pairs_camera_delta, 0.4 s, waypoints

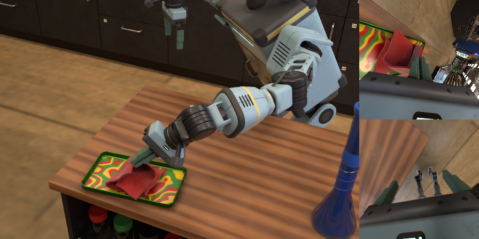R -20 -283 1600, -1 82 57, -35 -54 76, 110. L -113 110 1204, -77 49 41, -63 -67 -39, 4. Camera 891, 1 -82 -57

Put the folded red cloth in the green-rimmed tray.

R: position x=+0 y=+0 z=+0 | L: position x=-16 y=-10 z=-4 rotation rx=+0.1 ry=-1.3 rz=-2.8 grip=+2
